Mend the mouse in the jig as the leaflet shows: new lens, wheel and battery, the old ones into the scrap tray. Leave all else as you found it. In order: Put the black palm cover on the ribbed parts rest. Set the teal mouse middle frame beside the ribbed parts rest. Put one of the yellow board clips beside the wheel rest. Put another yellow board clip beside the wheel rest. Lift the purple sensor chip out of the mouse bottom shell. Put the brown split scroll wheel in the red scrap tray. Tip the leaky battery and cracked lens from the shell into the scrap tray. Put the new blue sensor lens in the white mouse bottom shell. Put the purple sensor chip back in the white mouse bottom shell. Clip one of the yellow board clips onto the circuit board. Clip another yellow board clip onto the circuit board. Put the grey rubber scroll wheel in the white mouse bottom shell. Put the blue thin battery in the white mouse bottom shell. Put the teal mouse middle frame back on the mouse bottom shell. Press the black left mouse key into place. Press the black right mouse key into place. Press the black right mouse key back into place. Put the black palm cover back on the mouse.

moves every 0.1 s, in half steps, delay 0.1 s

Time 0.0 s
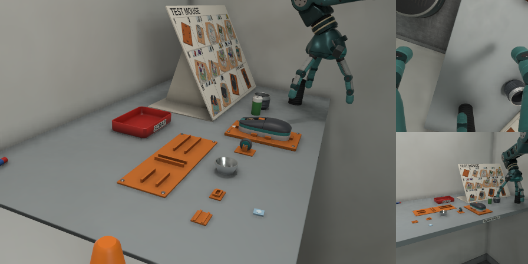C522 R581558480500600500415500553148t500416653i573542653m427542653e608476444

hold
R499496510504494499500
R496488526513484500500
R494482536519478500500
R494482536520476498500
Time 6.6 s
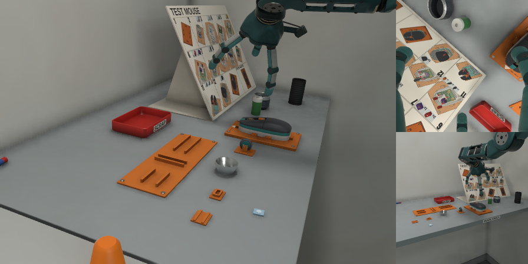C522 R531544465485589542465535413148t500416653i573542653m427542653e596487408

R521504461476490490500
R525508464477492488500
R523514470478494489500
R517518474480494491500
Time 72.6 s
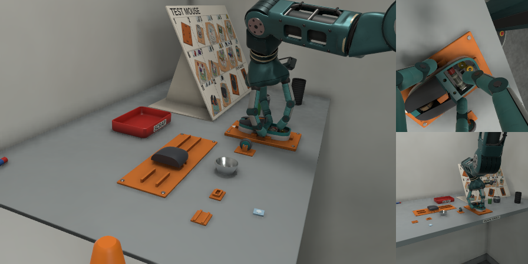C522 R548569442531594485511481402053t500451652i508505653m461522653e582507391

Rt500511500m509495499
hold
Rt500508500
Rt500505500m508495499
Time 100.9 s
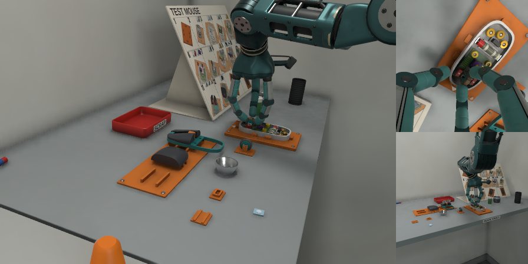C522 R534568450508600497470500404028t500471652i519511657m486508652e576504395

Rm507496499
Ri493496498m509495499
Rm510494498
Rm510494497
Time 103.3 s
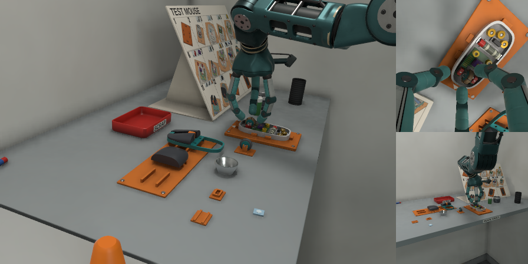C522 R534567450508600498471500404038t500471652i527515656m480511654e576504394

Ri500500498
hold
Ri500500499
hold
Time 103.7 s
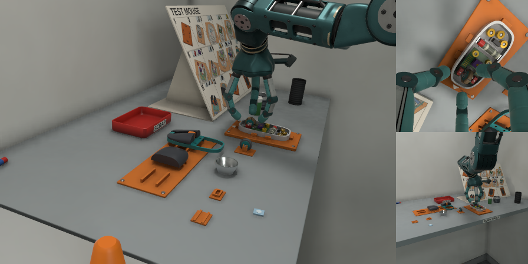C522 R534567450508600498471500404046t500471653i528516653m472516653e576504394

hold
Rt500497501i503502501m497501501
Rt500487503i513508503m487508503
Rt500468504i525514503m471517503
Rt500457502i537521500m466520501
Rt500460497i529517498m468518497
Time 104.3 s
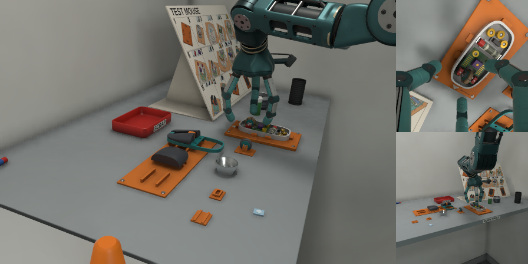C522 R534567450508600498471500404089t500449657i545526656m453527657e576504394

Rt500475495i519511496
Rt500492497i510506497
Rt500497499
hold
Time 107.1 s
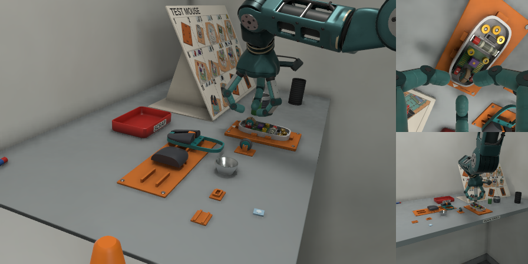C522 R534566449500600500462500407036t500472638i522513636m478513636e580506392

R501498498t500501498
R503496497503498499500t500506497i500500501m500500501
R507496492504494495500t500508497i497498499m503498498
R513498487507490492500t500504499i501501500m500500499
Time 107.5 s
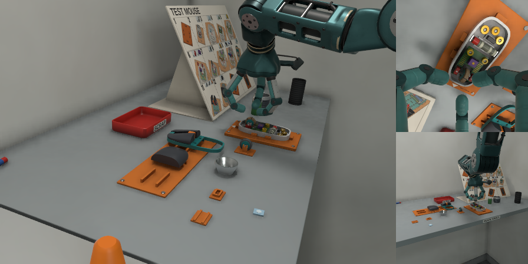C522 R535566449501600501463502407034t500473637i521512636m478513637e580506391

R516500484508490490500t500501500m499500500
R516500482508488490500
R517500480509488491500
R516500482509488491500
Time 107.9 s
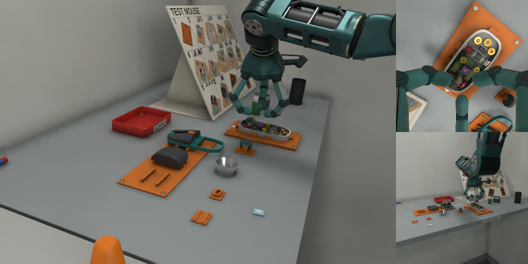C522 R538566445508599508472509404033t500475636i522512636m479512636e583508387

R516500484508490490500
R512502489507492492500
R509504492506494494500
R503502497503496497500
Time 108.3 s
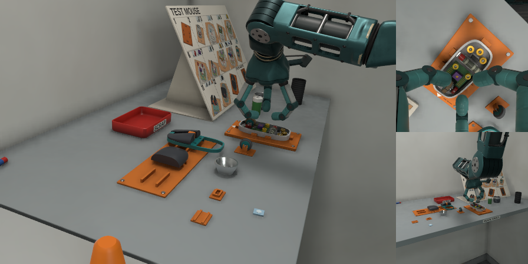C522 R542566442514598515480517404033t500475636i522513636m478512636e586509383

R501502498
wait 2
Rt500502503i498499501m502499501
hold
Rt500502503i498499501m502499501
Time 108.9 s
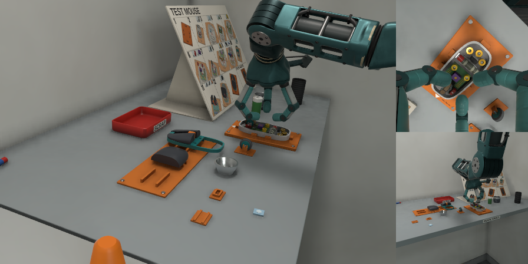C522 R542566442514598515481518403033t500475637i522513636m479512636e587510383

Rt500502503i498499501m502499501
Rt500502503i498499501m502499501
Rt500502503i498499501m502499501
Rt500503503i498499501m502499501
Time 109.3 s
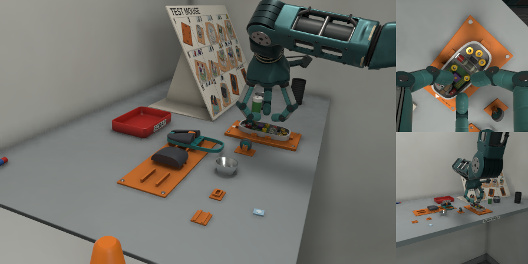C522 R542566442514598515481518403027t500478642i519511638m481511638e587510383

Rt500503502i498499501m502499501
Rt500504501i498499501m502499501
Rt500505500i498499501m502499501
Rt500506499i498499501m502499501
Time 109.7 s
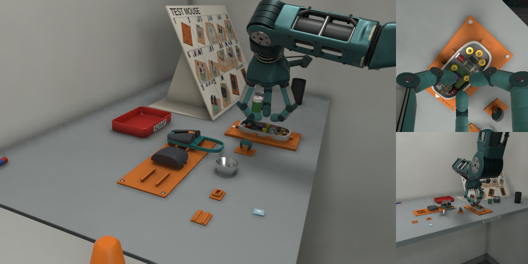C522 R542566442514598515481518403021t500482644i517510639m483510639e587510383

Rt500506499i498499501m502499501
Rt500506499i498499501m502499501
Rt500506499i498499501m502499501
Ri498499501m502499501
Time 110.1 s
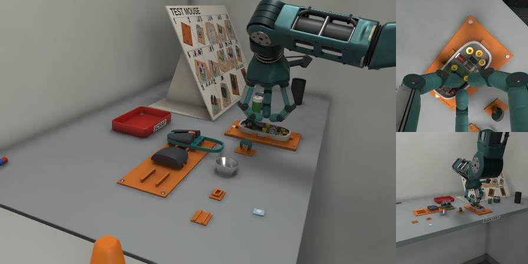C522 R542566442514598515481518403013t500490643i515509641m485508641e587510383

Ri498499501m502499501
Ri497499501m503499501
hold
Ri497499500m503499500
Rt500500501i497499501m503499501
hold
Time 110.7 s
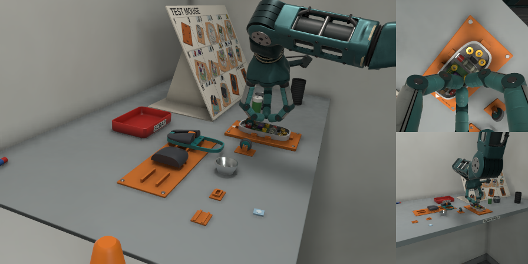C522 R542566442514598515481518403006t500493643i512507642m489507642e587510383

Ri497499501m502499501
Rt500499501i499499501
Rt500490506i507504506m493504506
Rt500467513i527516513m473516513
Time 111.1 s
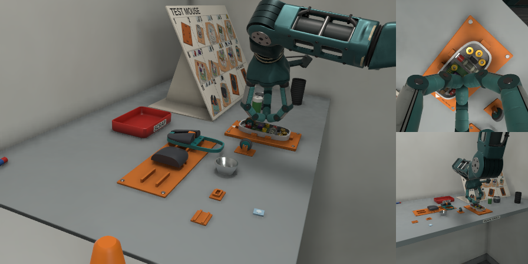C522 R542566442514598515481518403003t500492644i510505644m491505644e587510383

Rt500445512i542524512m454527512
Rt500439503i552530504m450529505
Rt500461498i539522497m461522497
Rt500480496i524514495m477513495
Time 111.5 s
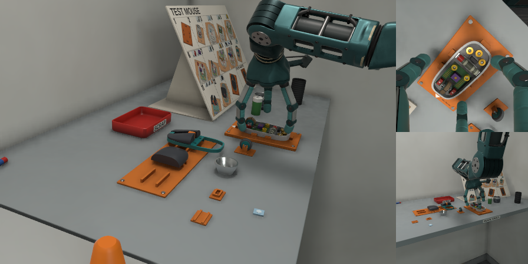C522 R542566442514598515481518403118t500431657i557533657m442533657e587510383

Rt500490497
hold
hold
Rt500497499
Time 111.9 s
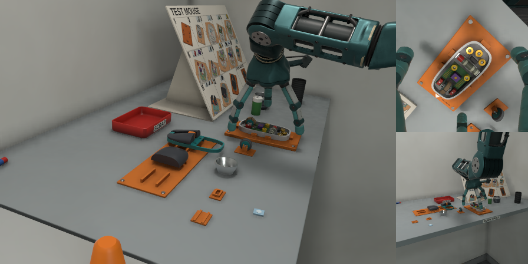C522 R542566442514598515481518403148t500416653i572542653m427542653e587510383

Rt500508500i497498500m503498500
R500502500498500499500t500513500i492496500m508495500
Rt500512500i491495500m510494500
R499504502t500508499i491495499m509495499
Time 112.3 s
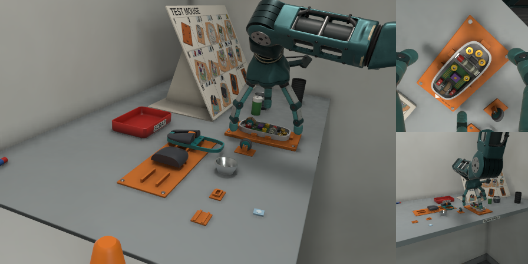C522 R542566442515598515481517403136t500426653i567539653m433539653e587510383

R497504501t500505499i491495499m508495499
R497504501t500505500i491495500m509495500
Rt500505500i490494500m510494500
Rt500506500i489494500m510494500
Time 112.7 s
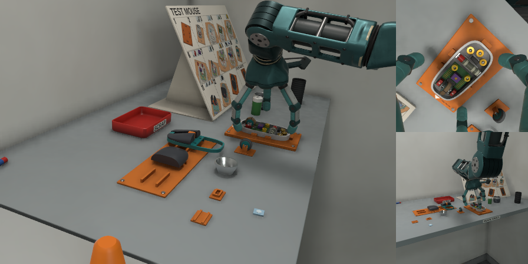C522 R541567442515598515481517403114t500433652i556532653m444532653e586509383

Rt500507500i490494500m510494500
Rt500508500i490494500m510494500
Rt500508500i490494500m510494500
Rt500508500i490494500m510494500
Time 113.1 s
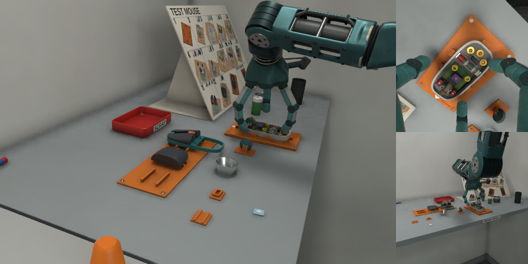C522 R541567442515598515481517403089t500442652i543525653m456525653e586509383

Rt500508500i490494500m510494500
Rt500509500i489494500m511494500
Rt500512500i489494500m511494500
Rt500512500i489494500m511494500
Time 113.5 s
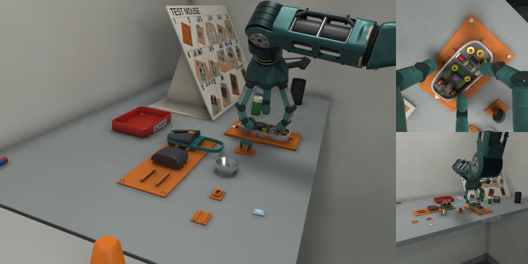C522 R541567442515598515481517403063t500453652i531518653m468518653e586509383

Rt500512500i489494500m511494500
Rt500512500i490494500m511494500
Rt500512500i495497500m505497500
Rt500512500i496498499m504497499
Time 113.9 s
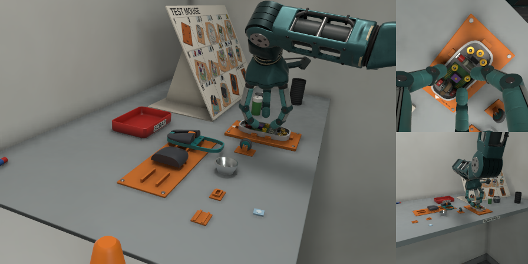C522 R541567442515598515481517403034t500468652i519511653m481511653e586509383

Rt500511500
Rt500503499i492495497m508495497
Rt500499500i500500501m501500500
Rt500505501i500500501m500500501
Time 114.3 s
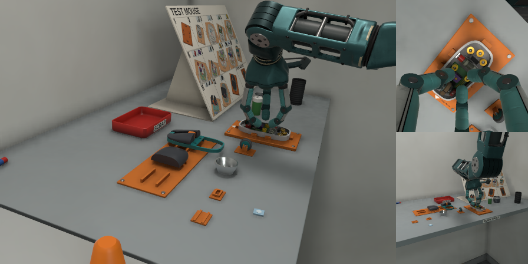C522 R541567442515598515481517403019t500478652i514508651m486508651e586509383

hold
Rt500506500
hold
hold
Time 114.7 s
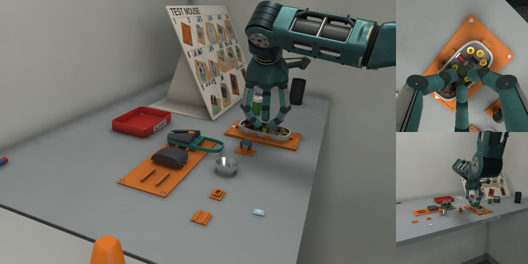C522 R541567442515598515481517403018t500484653i515509653m484509653e586509383

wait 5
R501506498
R501512498
R503512499
R501508498
R501508498
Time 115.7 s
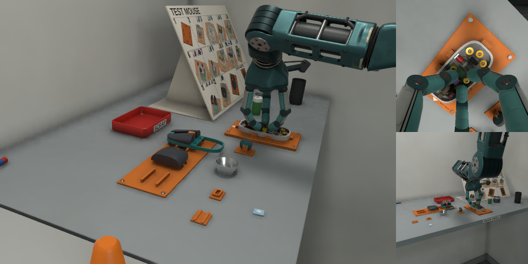C522 R542569442515598515481517403018t500485652i515509653m484509653e586509383

R501508498500500500500t500499501
Rt500498501
hold
hold
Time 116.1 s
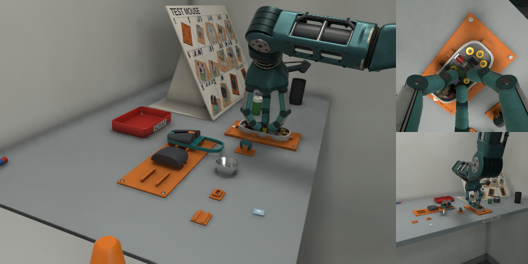C522 R542569442515598516481518404018t500484652i515509653m484509653e586509383

Ri495497500m505497500
hold
Rt500500501m505497500
R500504500t500501500
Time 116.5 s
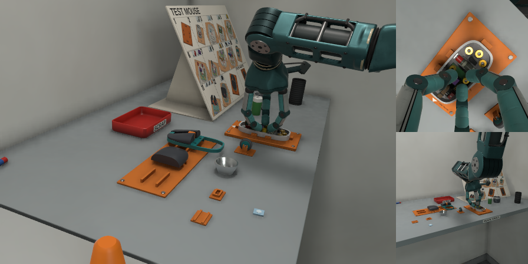C522 R542570442515598515481518403014t500484653i513507653m487507653e586510383

Rm502499499
Rt500501499m502499498
Rm503498497
Rt500501499
Rm503498498
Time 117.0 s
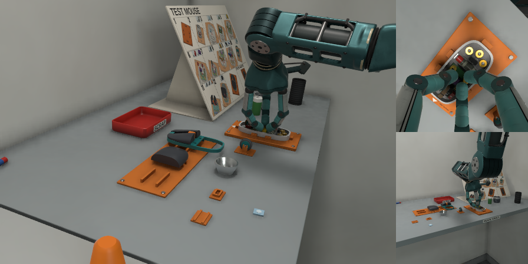C522 R542570442515598515481518404010t500484652i511506653m490506652e586509383

Rm502499500
Ri499500499m501499501
Rt500500501m500500502
Rm499501502
R502506501496500501500t500500502m498501502
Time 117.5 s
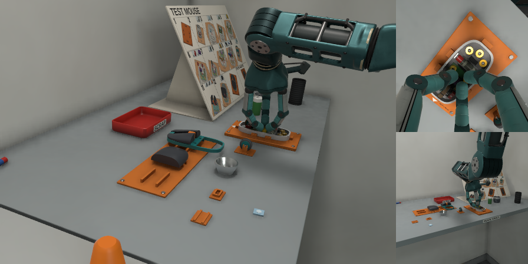C522 R541570442514598515481518403009t500484652i510506652m490506653e586509383

R504508501491500501500m498501501
R504508501485500501500t500499501m498501500
R503510499480500504500t500497501i500500501m499501499
R503510499477502505500t500496500m500500498
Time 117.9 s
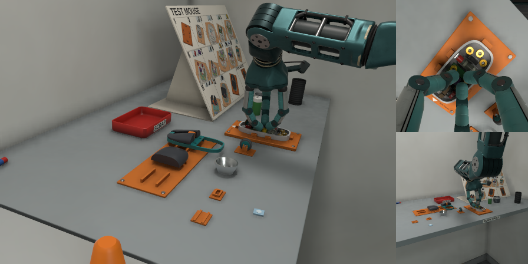C522 R542569442513599509481511402010t500486653i510506652m488507654e586509384

R504508499478500503500t500494500m501499499
R503508499485500501500t500494501
hold
Rt500495503
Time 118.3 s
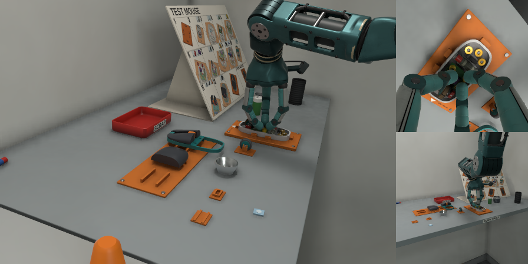C522 R542569442511599497480500402011t500484651i510506653m489506652e585508387

Rt500497504
Rt500498505
Rt500500504
hold
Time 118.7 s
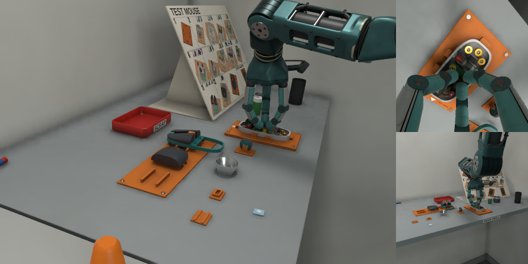C522 R542569443511599498480500402009t500485653i510506653m489506652e585508387

R504512495498498499500t500497502
R503510492507494498500t500495500
R501510490516490497500t500493498
R501510492520492496500t500491498
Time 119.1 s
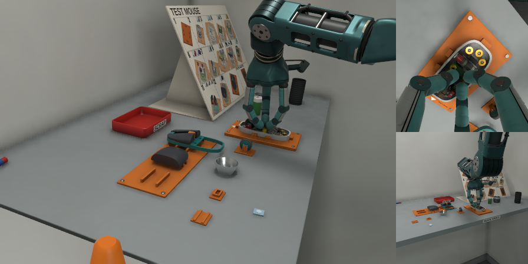C522 R542569442511599503483505402010t500485653i510506653m489506652e586509386

R499508496523498495500t500492498
R501508498516500497500t500496499
R500508500t500503500
Rt500506501i500500499
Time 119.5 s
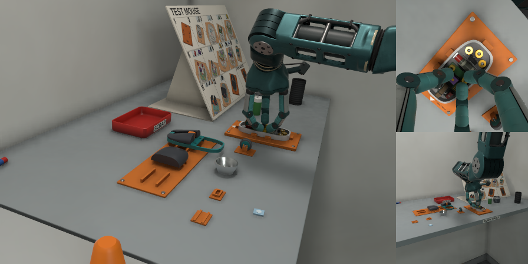C522 R542570442514598516486518403015t500477651i511506653m490506652e588510382

Rm500500501
Rt500508501i499500498
Rt500509501m501500501
Rt500509501i498499499
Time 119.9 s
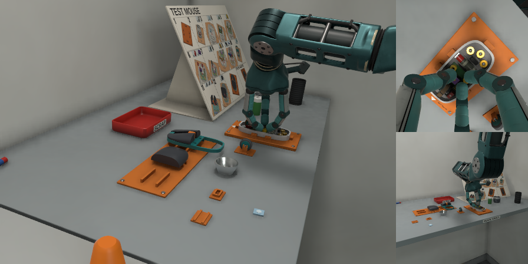C522 R542570442514598517486519403012t500483653i511506652m489506653e588510382

Rt500510499i499500501m501499500
Rt500507497i500500501
Rt500503496m500500499
R502512494t500494498
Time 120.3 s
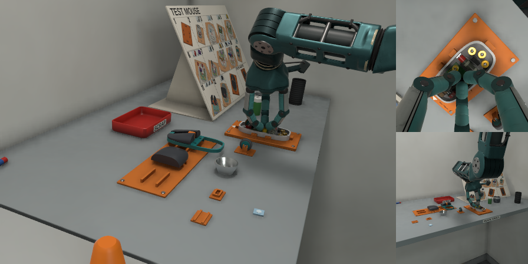C522 R542569442514598517486519403006t500489653i510506652m490506653e588510382

Rt500492498m499500499
Rt500492497i492495497m506497497
Rt500490500i491495497m509495497
Rt500498502i491495498m508495499
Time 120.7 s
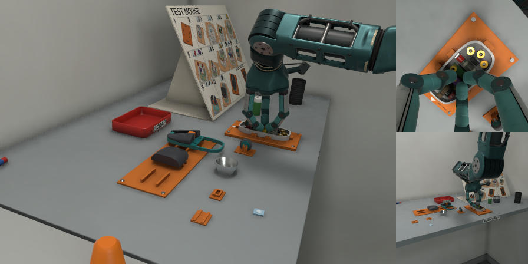C522 R542570442514598516486518403010t500481650i509505651m491505652e588510382

Rt500503503i491495497
Rt500506501i489494495m509495497
Rt500504500m512493494
Rt500502500m514492491
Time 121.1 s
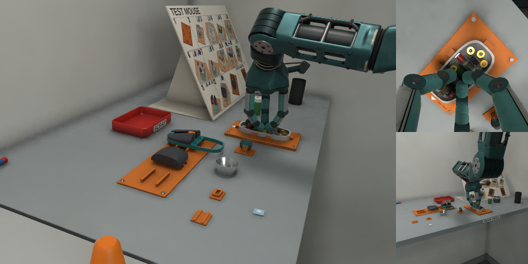C522 R542570442514598516486518403008t500483652i508505653m492505654e588510382

Ri491495495
hold
hold
R503508499489500501500
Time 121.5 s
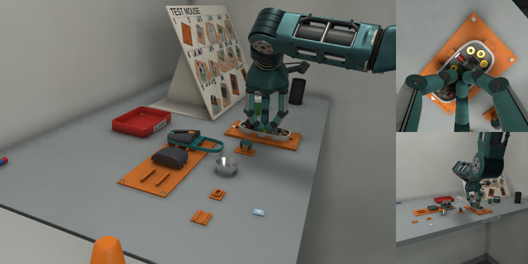C522 R542570442514598516486518403007t500484652i509505653m492505653e588510382

R502506501480500502500
R502504501476500503500
R503504499476500503500t500500501
R503502499475500504500
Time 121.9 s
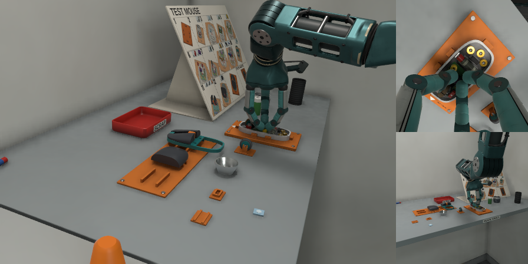C522 R542569442512599504486505401007t500484652i509505653m492504653e586509385

R503502499476500503500t500501502
R501506496483500501500i490494494
R502506494
Ri490494494m511494493
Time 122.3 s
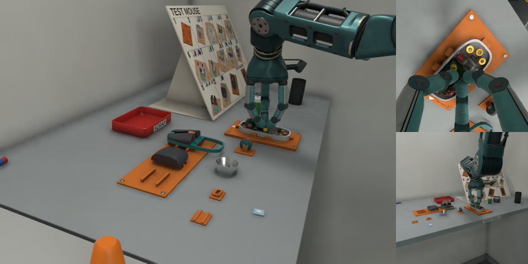C522 R541569443510599491485493401005t500486653i510506654m494503652e584508389

hold
R502508494
hold
hold
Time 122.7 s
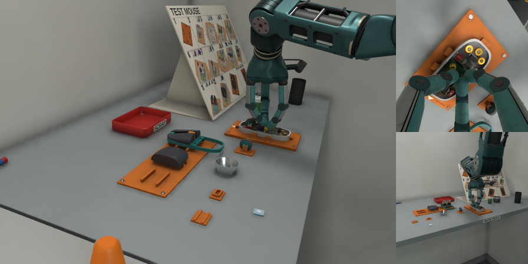C522 R541569443510599491486493401002t500486653i511506655m499501649e584508389

Rt500498499i502501500m490506504
Rt500496498i504502500m491505503
Rt500495498i505503500m491505502
Ri502501501m491505502
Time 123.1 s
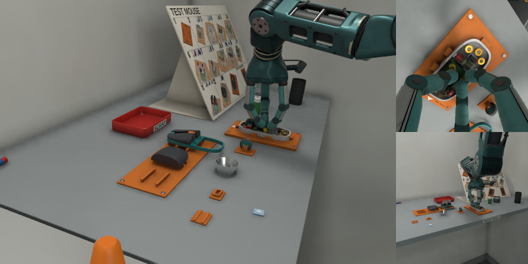C522 R542569442510599491486493401010t500484651i513507654m492504651e584508389

hold
Rt500500503i498499500m496502502
Rt500503504
Rt500507502
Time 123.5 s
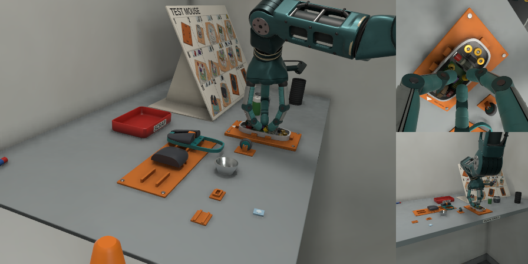C522 R541569442510599491486492401016t500483651i514508655m485508653e584508389

Rt500507502
Rt500505501
Rt500501500
Rt500497498
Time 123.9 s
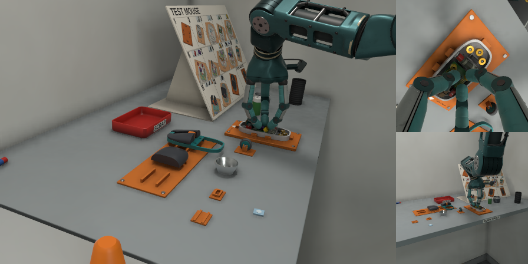C522 R542568443510599491485493401013t500488654i513508655m486508653e584508389

R503508492498500499500t500497500
R503502492508500501500t500497500
R502496494519500500500t500497500
R502498494528502499500
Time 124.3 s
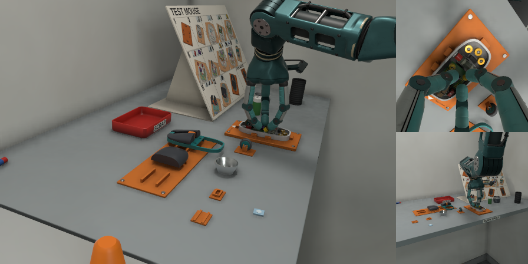C522 R542569442510599496485498401015t500485653i513508655m486508653e585508387

R501500496532502498500t500497500
R499502496530502497500t500500499i502501500m500500499
R499504497526500498500m499501500
R500508500515500499500m499501500
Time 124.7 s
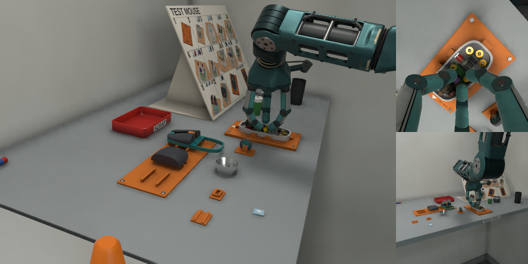C522 R542569442512598518484520403016t500483653i514508655m486508653e589510382

R503510499t500501500i502501500m499501500
Ri502501500
Rm500500499
Ri502501499m499500499
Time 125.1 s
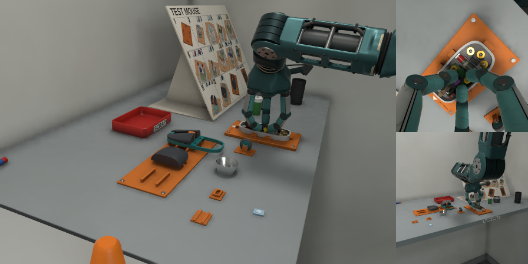C522 R542570442512597523484524404016t500484652i514508653m485509653e590510380

R500502500i502501500
Ri502501500
Ri502501500m500500501
hold
